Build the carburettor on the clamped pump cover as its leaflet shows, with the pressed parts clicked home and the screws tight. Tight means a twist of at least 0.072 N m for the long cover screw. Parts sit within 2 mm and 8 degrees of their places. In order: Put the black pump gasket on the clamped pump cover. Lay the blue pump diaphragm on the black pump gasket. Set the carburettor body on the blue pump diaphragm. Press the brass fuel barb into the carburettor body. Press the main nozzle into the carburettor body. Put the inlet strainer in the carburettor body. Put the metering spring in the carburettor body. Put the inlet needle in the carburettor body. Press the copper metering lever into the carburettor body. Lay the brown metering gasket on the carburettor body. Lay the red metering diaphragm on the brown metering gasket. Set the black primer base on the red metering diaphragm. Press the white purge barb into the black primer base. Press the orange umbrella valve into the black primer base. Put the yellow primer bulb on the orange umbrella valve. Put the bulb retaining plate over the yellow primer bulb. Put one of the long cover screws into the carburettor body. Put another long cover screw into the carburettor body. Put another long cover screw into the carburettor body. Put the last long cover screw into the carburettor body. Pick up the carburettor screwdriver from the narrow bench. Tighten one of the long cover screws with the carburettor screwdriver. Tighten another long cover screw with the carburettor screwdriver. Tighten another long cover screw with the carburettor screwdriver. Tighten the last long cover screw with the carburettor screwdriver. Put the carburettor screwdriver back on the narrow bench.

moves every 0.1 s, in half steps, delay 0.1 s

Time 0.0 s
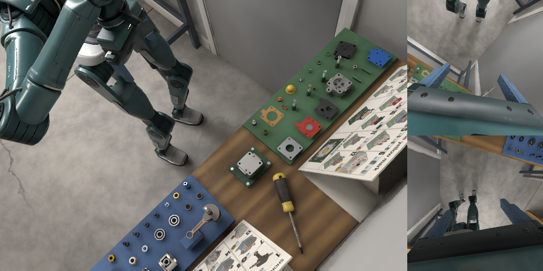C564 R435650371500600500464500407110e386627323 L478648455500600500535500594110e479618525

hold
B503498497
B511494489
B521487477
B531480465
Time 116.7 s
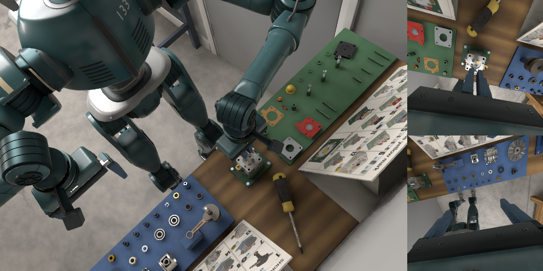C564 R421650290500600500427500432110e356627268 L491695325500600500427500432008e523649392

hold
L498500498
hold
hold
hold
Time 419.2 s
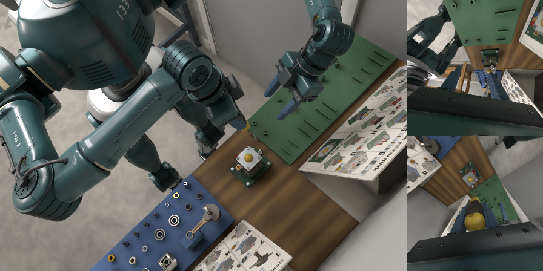C564 R490656329527596504453510588033e415618282 L509685350445581479536500407060e529650435

R493500495474416483500
R493500495472416483500
R491498495470416484500
R491500495468416484500
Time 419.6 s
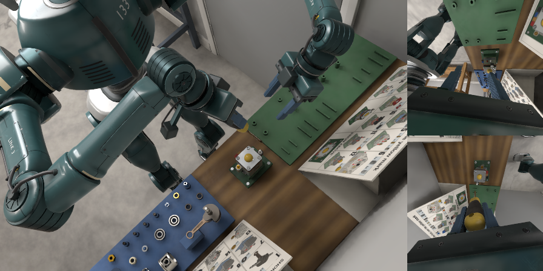C564 R488656328535593504418529549033e411620280 L509685350445581479536500407060e529650435

R491500495466418482500
R493500495466418482500
R493498495462420483500
R491500495460420483500
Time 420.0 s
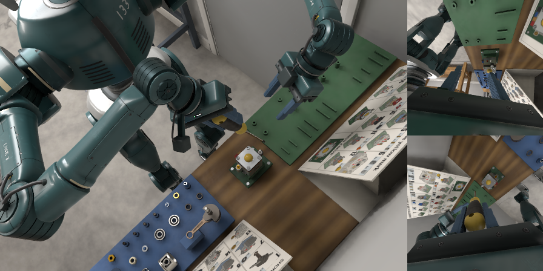C564 R487656327545589506414545478033e405622276 L509685350445581479536500407060e529650435

R492500497458422483500
R491500495457422481500
R493500495455424481500 L498496496
R493500495453426482500 L495488493500502502500
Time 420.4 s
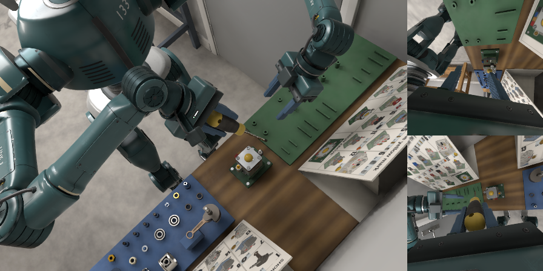C564 R485656326552585507442541429033e401623274 L509685350445581479536500407060e529650435

R493498495451428482500e472496489 L488470481499506506500
R494498497453432482500 L480452468499512508500
R493496495462444485500 L472432451497516512500
R494498497470458488500 L467420442496518517500
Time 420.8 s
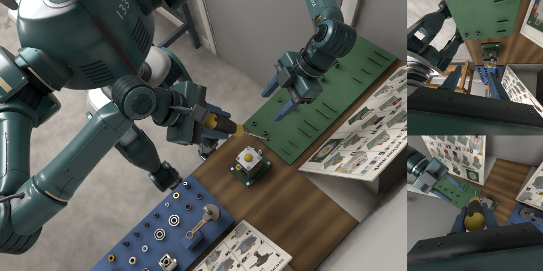C564 R483656325560579509497513401033e394623271 L506677345441579482530501405060e530649425

R498498496481476492500 L464412440496518519500
R500500500489488495500 L461412442496518517500
L455422445496514513500
L451442448497510508500
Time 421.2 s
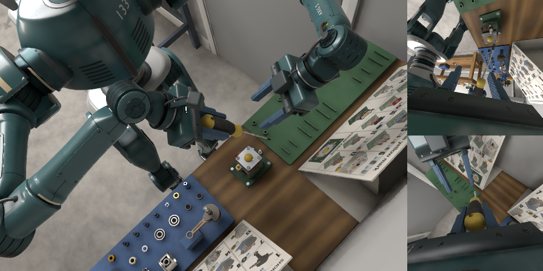C564 R483655324563577509513500401033e393624271 L499661334431571488518501402060e529646411

L451478462
L453510478
R500498500 L459526491
L467528496
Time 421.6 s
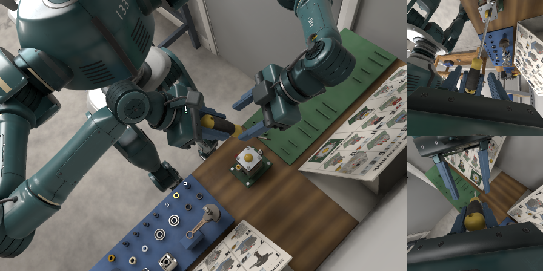C564 R483656324563577509514500401033e393624271 L489655325428568491514501401060e528644401

L480522498
L488512499
R500500500
R500500500500498500500 L498502500
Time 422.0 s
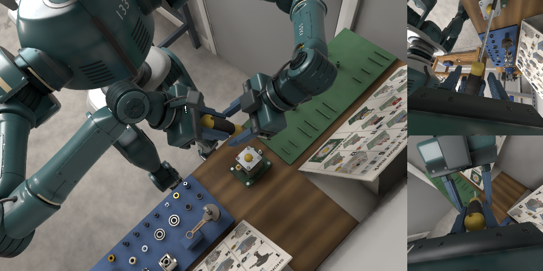C564 R483655324563577509514500401033e393624271 L484659325428568490514501401060e527647401

hold
hold
hold
L500500500500500502460
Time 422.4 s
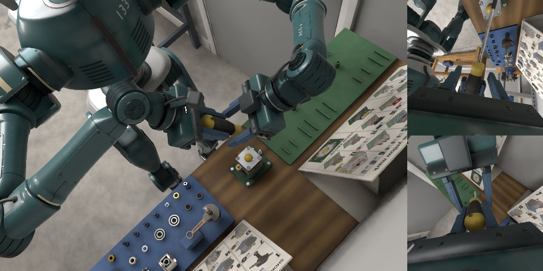C564 R483655324563577509515500401033e392624271 L484660325427568490514501401060e527647401

L500500500500500502460
L500500500500500500460
L500500500500500500460
L500500500500500500462
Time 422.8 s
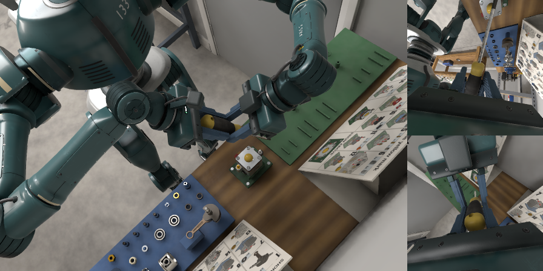C564 R483655324563577510515500401033e392624271 L484660325427568490514501401031e527647401

hold
hold
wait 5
R500500498500502500527
hold
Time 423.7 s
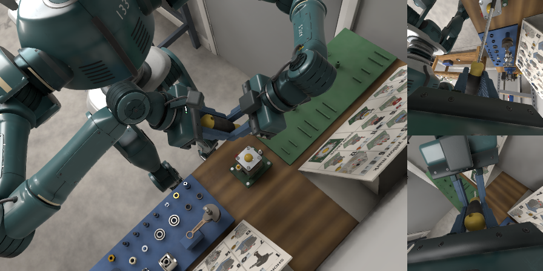C564 R483655324563577510515500401033e392624271 L484660325427568490514501401029e527647401

hold
hold
hold
hold
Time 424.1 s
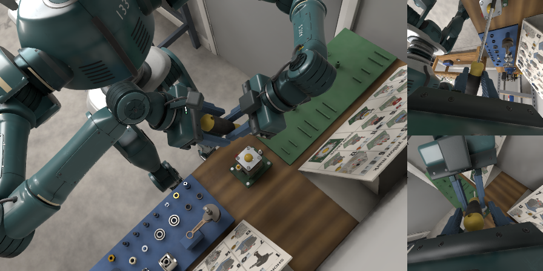C564 R483655324563577509514500401060e392624270 L484660325427568490514501401029e527647401

R498498500
R494496499
R483488494
R468478488
R453462480 L500500498498502498500
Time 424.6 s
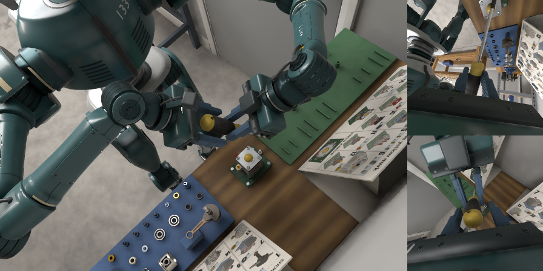C564 R481654323563577509514500401060e391623270 L484660325427568490514501401029e527647401

R438450473 L501504496498504496500
R428440471 L507512491493508493500
R422436471 L516524486486514486500
R430440472 L524534479481520480500
